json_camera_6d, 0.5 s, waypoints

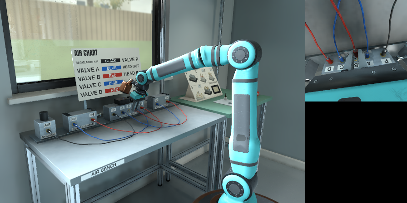R -111 45 1436, -32 82 48, -65 18 -74, 13. Camera 483, 1 -97 -25
{"arm": {"position": [-0.111, 0.045, 1.436], "rotation": [0.690, 0.546, -0.476, -0.652, 0.181, -0.737], "gripper": 0.013}}

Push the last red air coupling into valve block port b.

{"arm": {"position": [-0.123, 0.058, 1.466], "rotation": [0.633, 0.562, -0.532, -0.716, 0.165, -0.678], "gripper": 0.000}}
